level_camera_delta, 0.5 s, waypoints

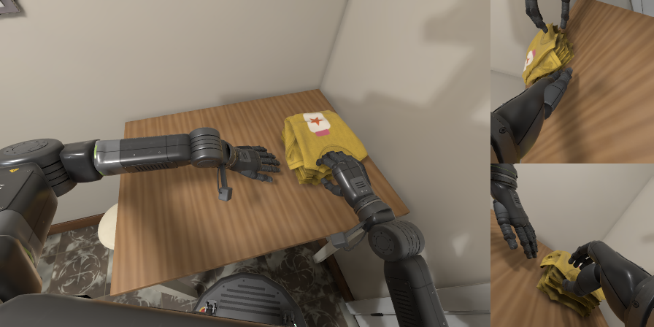R 207 489 317, -21 71 67, -21 -70 68, 35, tips 15 21 124, 21 72 125, 4 72 125, -13 72 122, -28 74 109. L -3 557 346, -11 98 19, -96 -5 -29, 30, tips 55 -104 74, 27 -144 97, 4 -153 102, -18 -145 97, -40 -122 85. Base. Camera 583, 0 82 58, 100 1 0

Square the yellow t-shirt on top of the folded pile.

R500502500501500501499t500500500i500500500m500500500r500500500l500500500 L500502501500500500499t501500500i500500500m500500500r500500500
